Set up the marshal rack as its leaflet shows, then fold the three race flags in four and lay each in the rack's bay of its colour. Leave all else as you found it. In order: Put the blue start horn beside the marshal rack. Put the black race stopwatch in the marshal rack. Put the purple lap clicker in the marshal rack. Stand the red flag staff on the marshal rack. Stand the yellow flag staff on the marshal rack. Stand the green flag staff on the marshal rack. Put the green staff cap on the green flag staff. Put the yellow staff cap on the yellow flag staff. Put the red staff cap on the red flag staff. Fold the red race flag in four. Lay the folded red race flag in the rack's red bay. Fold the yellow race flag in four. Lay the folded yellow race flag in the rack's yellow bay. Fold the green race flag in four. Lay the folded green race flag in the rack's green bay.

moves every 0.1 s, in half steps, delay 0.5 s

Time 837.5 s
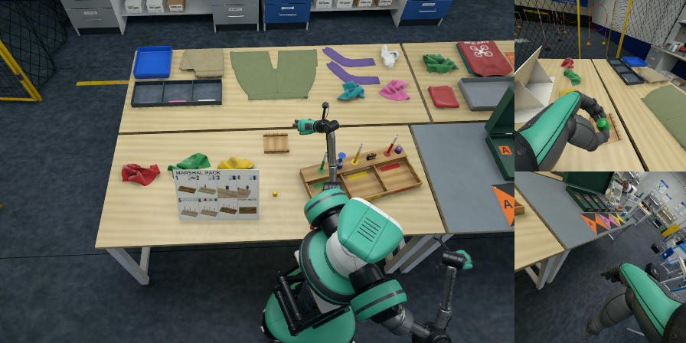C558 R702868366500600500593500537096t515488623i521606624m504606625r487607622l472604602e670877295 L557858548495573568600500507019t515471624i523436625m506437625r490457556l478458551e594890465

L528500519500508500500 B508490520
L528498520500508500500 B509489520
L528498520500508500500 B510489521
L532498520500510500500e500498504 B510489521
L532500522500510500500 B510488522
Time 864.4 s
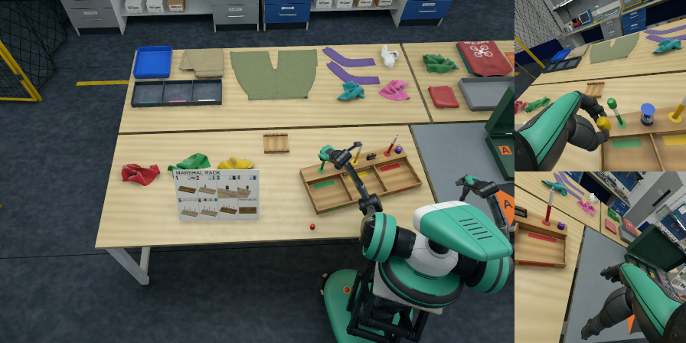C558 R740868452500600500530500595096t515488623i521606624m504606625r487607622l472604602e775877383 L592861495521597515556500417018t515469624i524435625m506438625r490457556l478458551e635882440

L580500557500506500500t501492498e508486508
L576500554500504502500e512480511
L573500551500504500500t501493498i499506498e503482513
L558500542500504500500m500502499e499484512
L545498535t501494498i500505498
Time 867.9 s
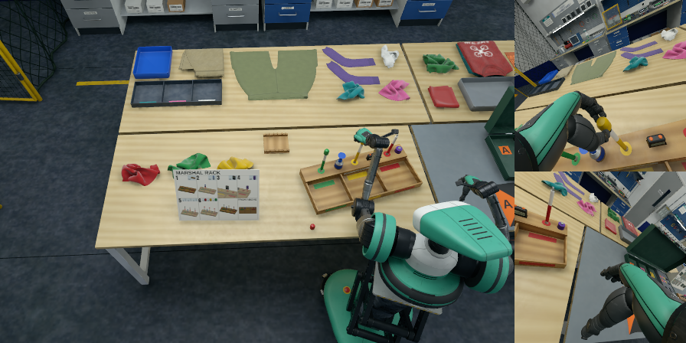C558 R740868453500600500530500595096t515488623i521606624m504606625r487607622l472604602e775877383 L636868526513597521547513412020t516470624i523435625m506437625r490459560l479460554e626887438

L500508500t501493498r500499498e482502500
L500508500t501494499i499505499m500502500r500500499e482500500
L500508500t501495499i499504499r500500501l501501501e482500500
L500506500t501496500m500501500r500501502
L500506500t501497499i500503499r500501503l501501502
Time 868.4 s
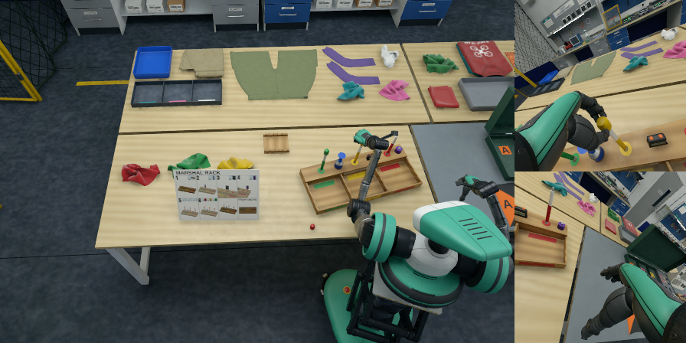C558 R740868453500600500530500595096t515488623i521606624m504606625r487607622l472604602e775877383 L636871526513597522546514412018t515469624i524436625m507438625r490458557l478458552e621888438

L500508500t500498499i500502499m500500499r500501503l500501503
L500510500r500501503l500501503
Lr500501503l500501503
Lt500494499i499504499m500501500
Lt501490498i499506499m499504499r500500499l500500499
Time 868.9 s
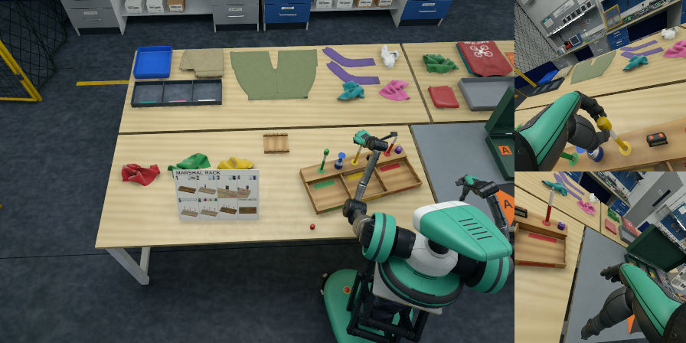C558 R740868452500600500530500595096t515488623i521606624m504606625r487607622l472604602e775877383 L636872526513597522546514413019t516470624i523436626m507438626r490458557l479459552e616889438

Lt501487497i499508498m499506498r500500497l500499498
Lt501489497
L500498500t500492498i499506498m500503499r500499497l501499498
L500496500t500494498m500502499l500499498
L500494502t500495499i499505499m500501500
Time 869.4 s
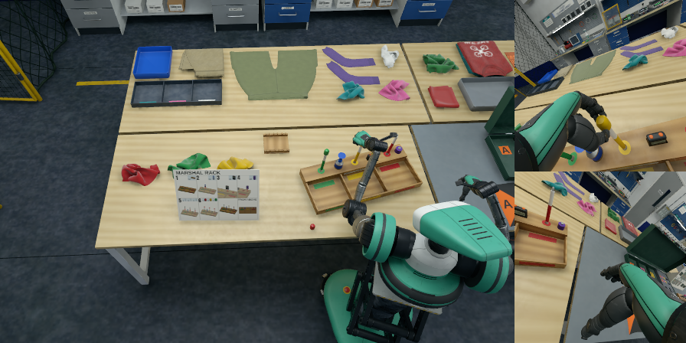C558 R740868453500600500530500595096t515488623i521606624m504606625r487607622l472604602e775877383 L636874526513597522546514412019t516470624i524435625m507437625r490459562l479460556e616889437

L500492502i499504499r499499499
L500492500t501495499r499499500
L500492498r500500501l501501501
Lt501496499i500503499m500501499
Lt500497499r500501502l501501502
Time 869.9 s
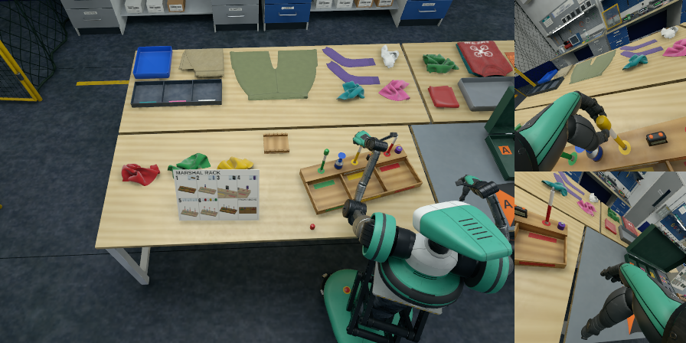C558 R740868453500600500530500595096t515488623i521606624m504606625r487607622l472604602e775877383 L636873526513597522546513412018t515470624i524436625m506439625r490458558l479459552e616889437

Lm501500499
Lt500495499r500500502
Lt501493499i499504499m500502500r500499500
Lt501491498i499506499m500503500r500499498l500499499
Lt501491498m500504499l500500498
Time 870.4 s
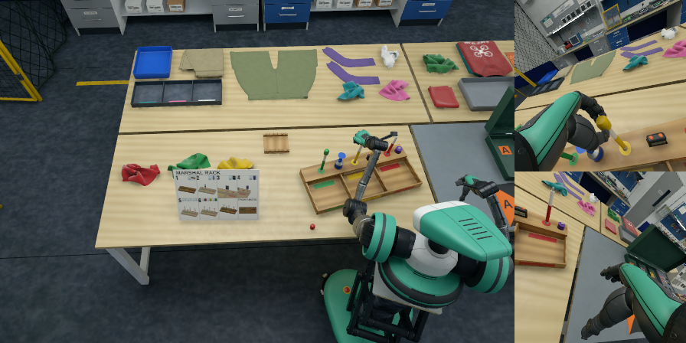C558 R740868453500600500530500595096t515488623i521606624m504606625r487607622l472604602e775877383 L636872526513597522546513412018t515470624i524435625m506438625r490458558l479459553e617888438

L498502500t501492498m500503499r500499497l500500498
L498506500t501495499i499504499m500502499l500500499
L500508500t501496500m500501500r499500500
L500506500t501498500i500502500r500501501l500500501
Lt500499500i500501500m500501500
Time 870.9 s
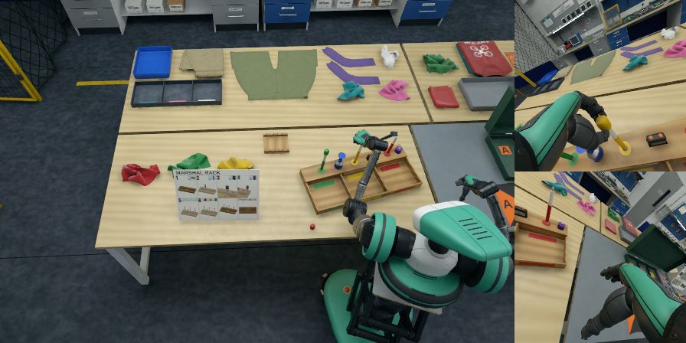C558 R740868453500600500530500595096t515488623i521606624m504606625r487607622l472604602e775877383 L636872526513597522546513412018t515470624i524435626m506438625r490458559l479459554e617888438

Lt500500499i500499500m500499500r501500500l501500500
Lt500501500m500498500r500499499
Lt500501500i500498500m500497500l500500499
Lt500502500i500497500m500497500
Lt500506500i500494500m500493500r500501502l500501501
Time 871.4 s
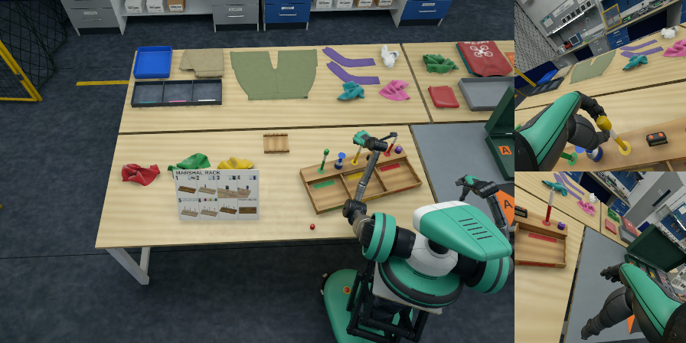C558 R740868453500600500530500595096t515488623i521606624m504606625r487607622l472604602e775877383 L636873526513597522546514412020t515471625i524435626m507438625r490458558l478459553e617889437

Lt500510500i500491500m500489500r500500503l500501504
Lt500508500i500493499r500502506l500501503
Lr500500504
Lr499500503l500500502
Lr500500502
Lr500500502
Ll501500502
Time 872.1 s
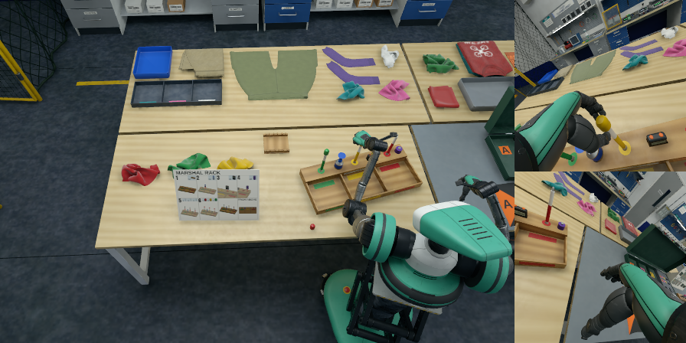C558 R740868453500600500530500595096t515488623i521606624m504606625r487607622l472604602e775877383 L636874526513597522546514412033t515477625i524428626m507430625r490458559l478460554e616889437

Lr500501501
Lr500501501
Ll500500501
hold
L500492498r500500501
L500478500
L500462500
L500452498
L489454483498502498500
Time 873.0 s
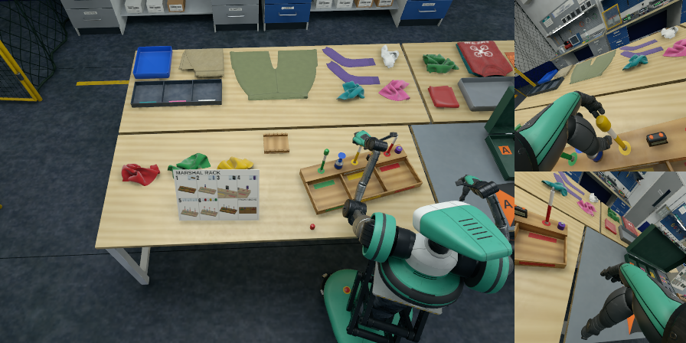C558 R740868453500600500530500595096t515488623i521606624m504606625r487607622l472604602e775877383 L636874526513597522546514412042t515482625i524424625m507425625r490460565l479460559e616889437

L469466462495506495500
L448482439492510492500
L437492426490512492500
L444496432491510494500
L461496454495508495500e459508489
